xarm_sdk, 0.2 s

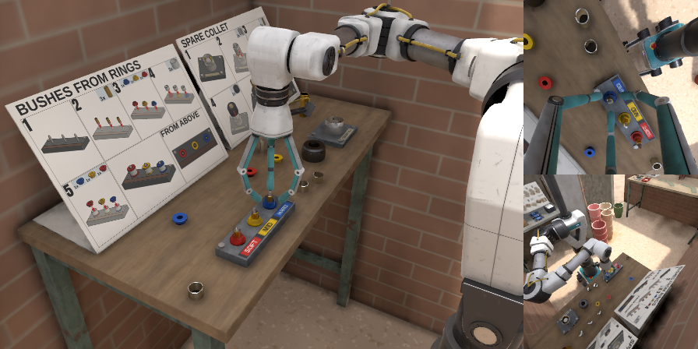R 443 4 52, 0 0 -100, -58 82 0, 39, tips 0 -26 200, 22 13 200, -23 13 199. Base. Camera 15 610 573, 50 -68 -54, -80 -60 0
arm.set_servo_cartesian([443.3, 3.7, 51.8, -179.9, 0.2, -144.8])
arm.set_gripper_position(190)
arm.move_thumb(0.0, -25.5, 199.5)
arm.move_index(22.4, 13.3, 199.6)
arm.move_middle(-22.6, 13.4, 199.3)
base.move(0.0, 0.0, 0.0)

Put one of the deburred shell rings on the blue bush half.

arm.set_servo_cartesian([442.5, -9.7, 73.8, -179.9, 0.2, -143.8])
arm.move_thumb(0.0, -25.3, 199.5)
arm.move_index(23.0, 13.8, 199.8)
arm.move_middle(-22.8, 13.3, 199.2)
base.move(-0.1, 0.1, 0.0)
